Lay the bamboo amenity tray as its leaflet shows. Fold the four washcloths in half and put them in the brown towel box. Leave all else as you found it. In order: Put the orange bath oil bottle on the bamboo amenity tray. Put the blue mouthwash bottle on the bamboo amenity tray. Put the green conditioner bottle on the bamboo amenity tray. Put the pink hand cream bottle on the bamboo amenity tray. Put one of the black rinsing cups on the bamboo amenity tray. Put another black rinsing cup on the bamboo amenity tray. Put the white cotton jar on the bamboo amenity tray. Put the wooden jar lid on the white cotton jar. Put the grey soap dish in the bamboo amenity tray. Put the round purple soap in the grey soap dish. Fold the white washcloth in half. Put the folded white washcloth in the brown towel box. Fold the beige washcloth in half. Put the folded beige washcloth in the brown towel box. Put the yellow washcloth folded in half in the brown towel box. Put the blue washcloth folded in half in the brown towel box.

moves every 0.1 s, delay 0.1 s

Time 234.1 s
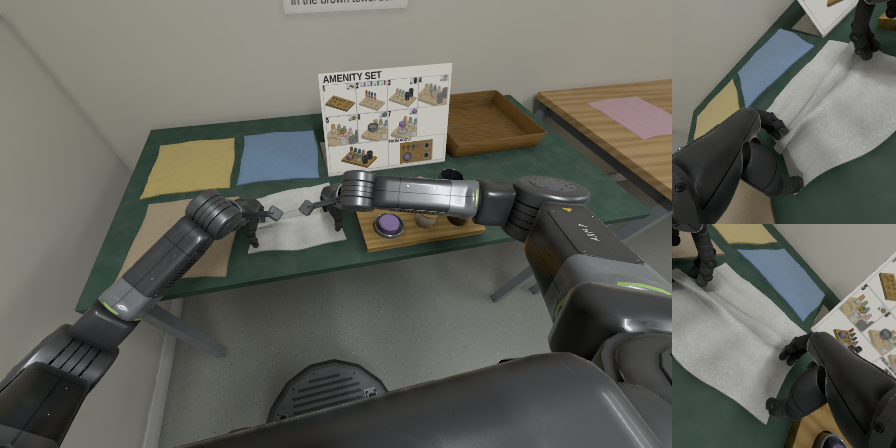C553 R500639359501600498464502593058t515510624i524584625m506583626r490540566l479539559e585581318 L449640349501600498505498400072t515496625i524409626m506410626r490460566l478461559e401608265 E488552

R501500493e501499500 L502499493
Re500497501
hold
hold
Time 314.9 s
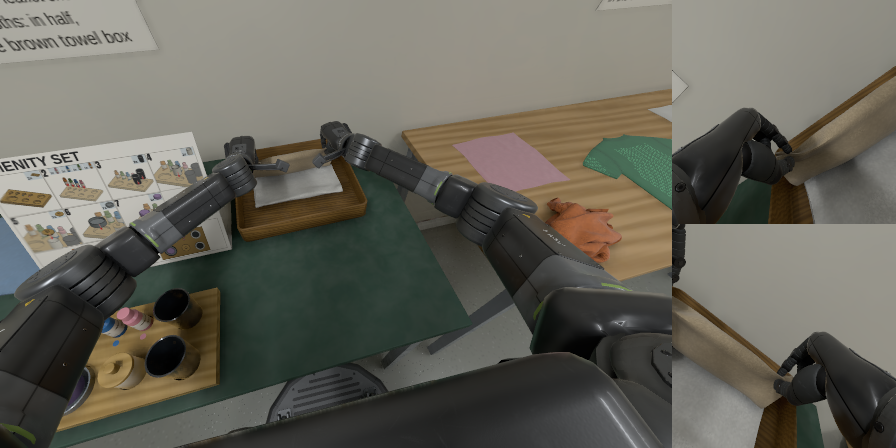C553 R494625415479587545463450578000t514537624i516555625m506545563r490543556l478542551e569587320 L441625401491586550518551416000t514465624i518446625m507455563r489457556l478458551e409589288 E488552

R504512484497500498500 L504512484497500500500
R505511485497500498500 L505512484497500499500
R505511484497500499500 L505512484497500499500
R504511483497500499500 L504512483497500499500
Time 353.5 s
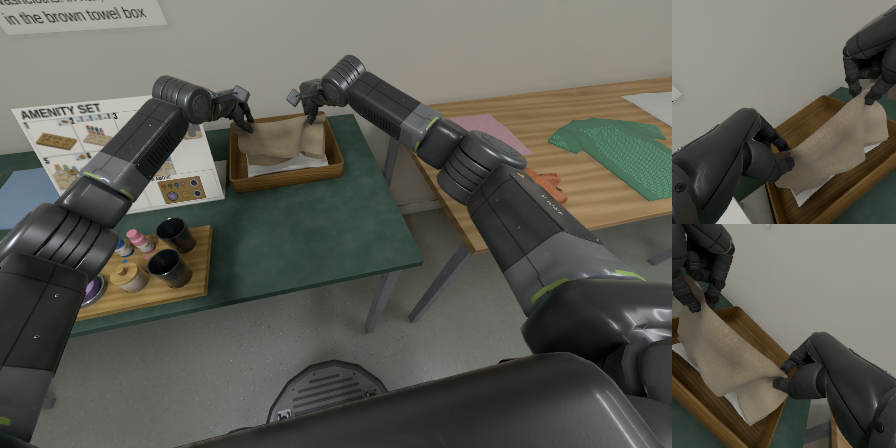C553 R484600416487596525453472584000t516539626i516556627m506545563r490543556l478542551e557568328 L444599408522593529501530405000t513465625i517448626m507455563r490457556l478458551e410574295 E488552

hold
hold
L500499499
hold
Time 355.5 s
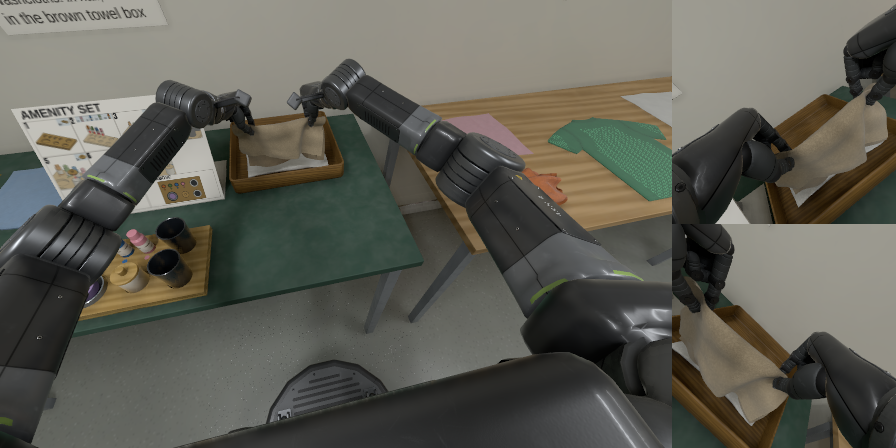C553 R484601416487596525453472584000t516539626i516556627m506545563r490543556l478542551e557569327 L445601407522593529501530405000t513465625i517448626m507455563r490457556l478458551e410575295 E488552

R503504489498500499500 L502505489498501500500
R504504488498500498500 L503504488498501500500
R503502487498500498500 L504502487497500500500
R504502487497500498500 L503502486496500500500
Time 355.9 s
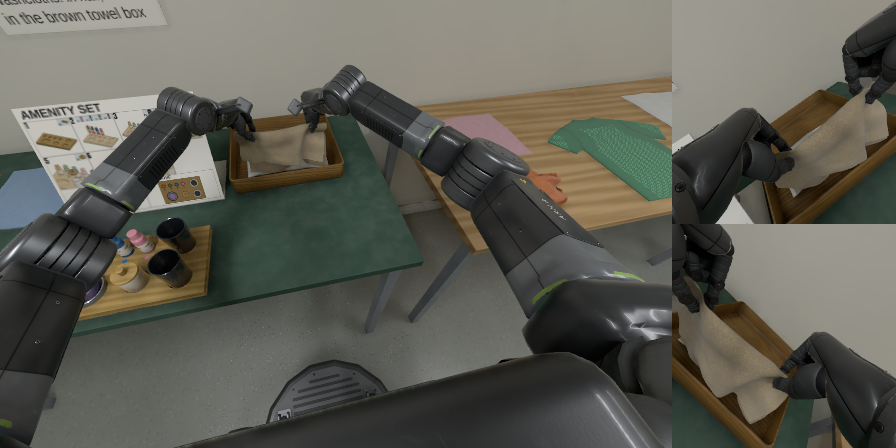C553 R485604412488597523453474584000t516539626i516556627m506545563r490543556l478542551e560571327 L445604403522594527500527404000t513465625i517448626m507455563r490457556l478458551e408577293 E488552

R504502487497500499500 L503503486496500500500
R503503487497500499500 L502503486497500500500e493500496
R503503488498500499500 L502503487498500500500
R504503488498500499500 L502503488498500500500
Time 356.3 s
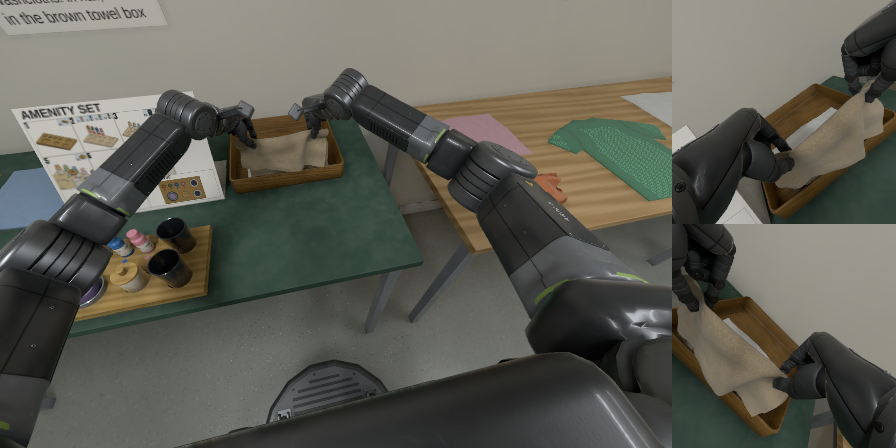C553 R486605407490598519452478585000t516539626i516556627m506545563r490543556l478542551e563572326 L447606398522595522501523403000t513465625i517448626m507455563r490457556l478458551e405578291 E488552

R503503489 L503504490498500500500
R502504490499500499500 L502502491
R502503492499500499500e504499500 L501503492499500500500
R502502493 L501503493
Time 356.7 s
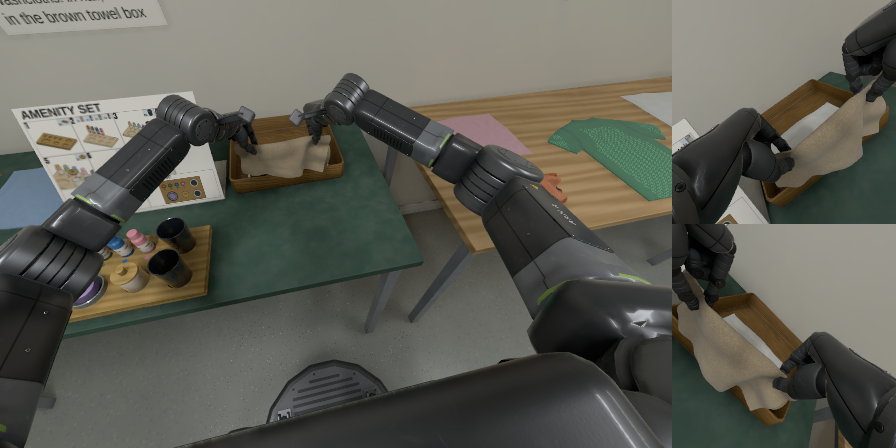C553 R488607403491598517452481586000t516539626i516556627m506545563r490543556l478542551e566573326 L447607394522596520501520402000t513465625i517449626m507455563r490457556l478458551e403579289 E488552

R501500495499500500500
hold
L501498499
hold
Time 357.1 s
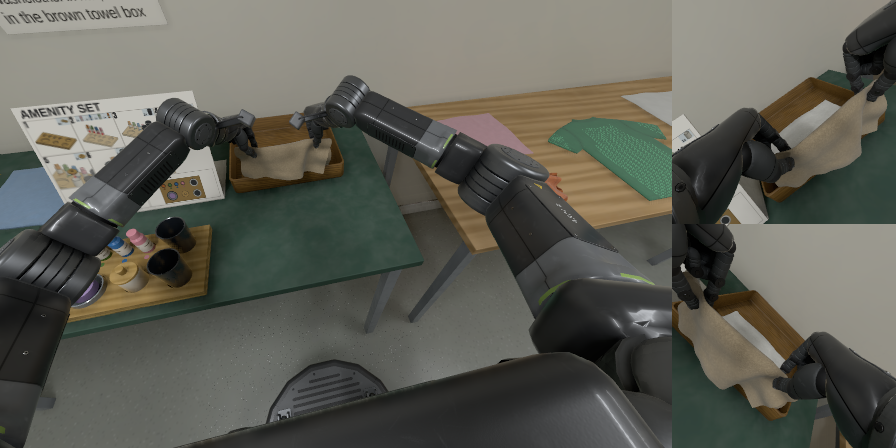C553 R488608401492598516452482586000t516539626i516556627m506545563r490543556l478542551e567572326 L447608393522596519501520402000t513465625i517449626m507455563r490457556l478458551e402579289 E488552

hold
R500498499
hold
hold
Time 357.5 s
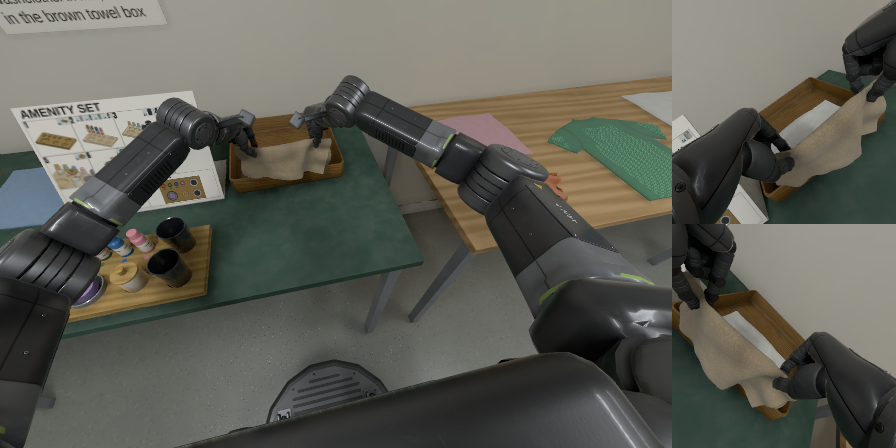C553 R488608401492598516452482586000t516539626i516556627m506545563r490543556l478542551e567572326 L448608393522596519501520402000t513465625i517449626m507455563r490457556l478458551e402579289 E488552

hold
hold
hold
hold
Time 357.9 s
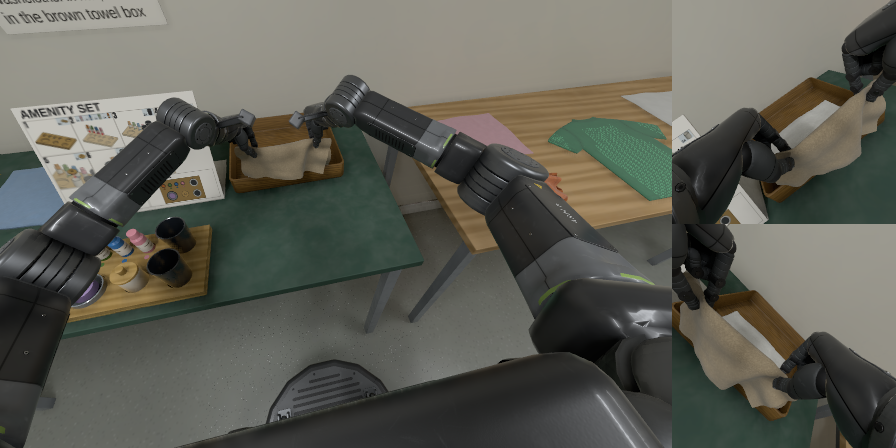C553 R488608401492598516452482586000t516539626i516556627m506545563r490543556l478542551e567572326 L448608393522596519501520402000t513465625i517449626m507455563r490457556l478458551e402579289 E488552

hold
hold
hold
R501502498 L501502497499500500500
R501505496499500500500 L502505496
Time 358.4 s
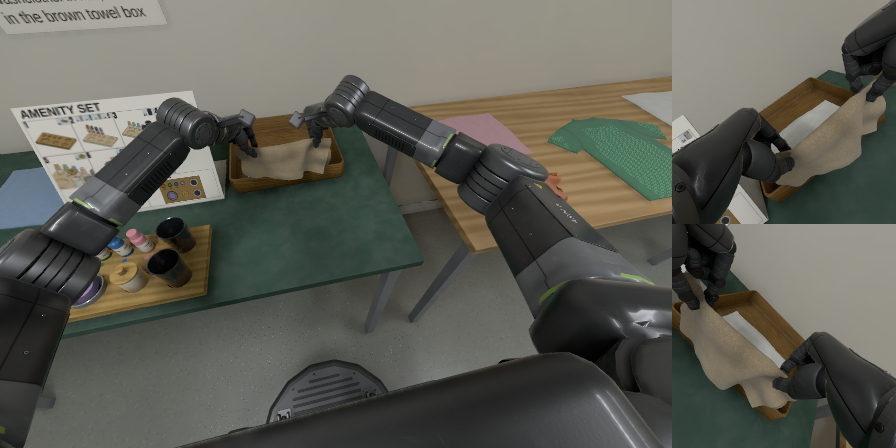C553 R488608401492598516452482586000t516539626i516556627m506545563r490543556l478542551e567572326 L448608393522596519501520402000t513465625i517449626m507455563r490457556l478458551e402579289 E488552

R502508494499500499500 L503508494498500500500
R502508493498500499500 L503509494498500500500
R502510493498500499500 L502510493498500500500
R502511493498500499500 L502511493498500500500
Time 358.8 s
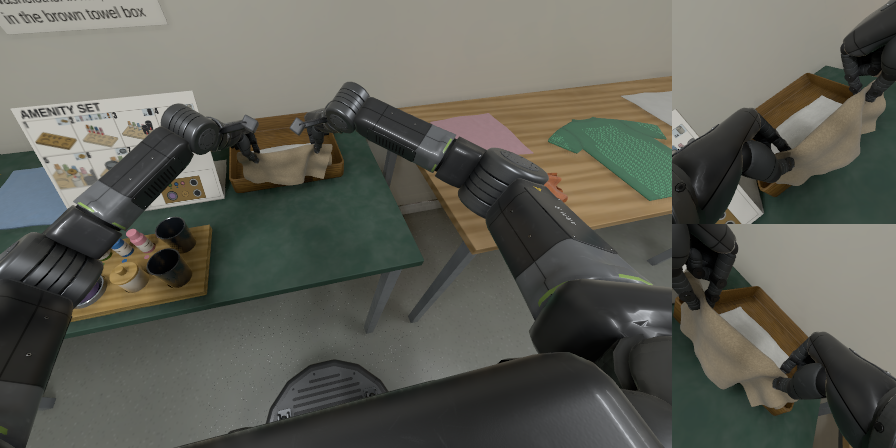C553 R489611399493599514452484586000t516539626i516556627m506545563r490543556l478542551e567574325 L449612391522596517501517401000t513465625i517449626m507455563r490457556l478458551e402580288 E488552

R502511494 L501511493498500500500
R501510495498500499500 L502510493498500500500
R501508495 L501508494498500500500
R500507494499500499500 L501507495
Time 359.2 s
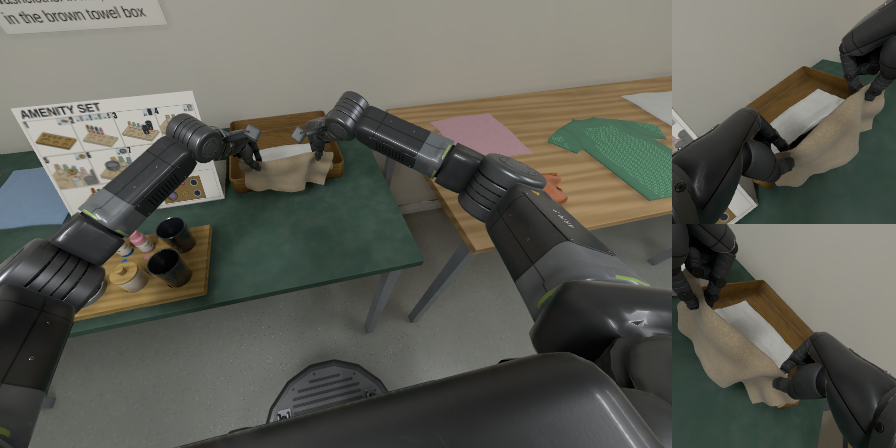C553 R489617397494599511452487587000t516539626i516556627m506545563r490543556l478542551e568576325 L449617388522597514501514401000t513465625i517449626m507455563r490457556l478458551e402583287 E488552

R501506495 L500506496499500500500
R501505496499500499500 L500505497
hold
L500500499
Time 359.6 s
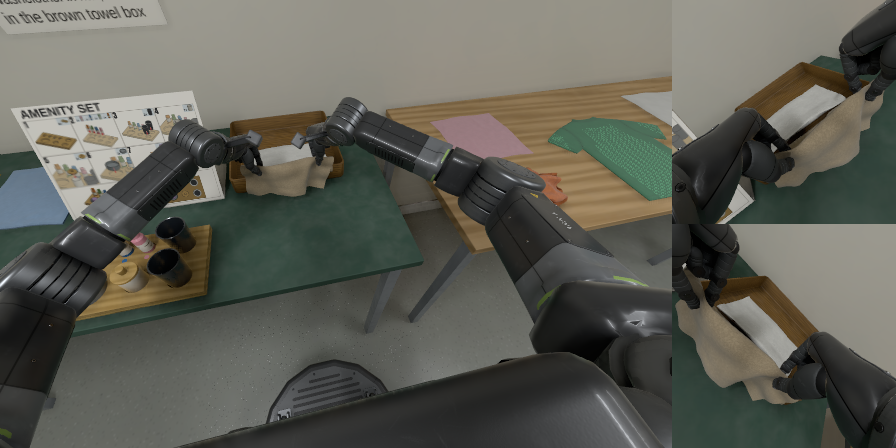C553 R489619396495599510452489587000t516539626i516556627m506545563r490543556l478542551e568577324 L449619387522597513501513401000t513465625i517449626m507455563r490457556l478458551e402584286 E488552

R500499499
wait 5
R501500496 L501500497
R502503493 L502502494
R502506491 L502505491
